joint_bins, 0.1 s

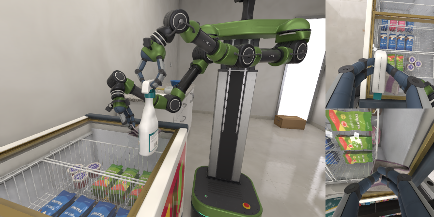R joints 47 33 88 40 -109 151, 495 -537 889, -16 33 -93, -98 -15 12, 0, tips 0 -6 145, 12 4 147, -12 5 147. L joints -49 79 35 14 -72 131, 621 -387 1110, 34 -1 -94, -2 -100 0, 17, tips 0 18 144, 12 -16 146, -12 -16 146. Torso joints 512. Camera 1123 -187 1163, -93 -27 -25, -29 96 1

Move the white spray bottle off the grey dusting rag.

128 128 128 128 128 128 0 128 128 128 128 128 128 128 128 128 128 128 127 128 129 127 5 128 128 128 128 128 128 128 128 128 128
